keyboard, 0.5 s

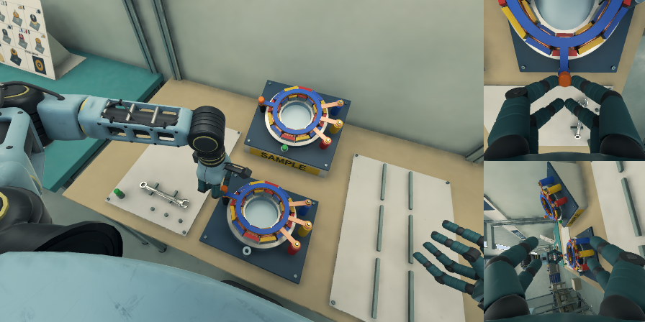R 383 464 111, -54 26 80, 15 97 -22, 69, tips 19 -43 131, 19 43 131, -19 42 131, -19 -42 131. L -66 538 280, -1 100 0, -38 0 -92, 13, tips 19 15 131, 19 -14 130, -19 -8 129, -19 8 128. Base. Camera 1529, 0 83 55, 100 0 0

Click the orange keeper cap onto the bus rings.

L> f4 w1 x13
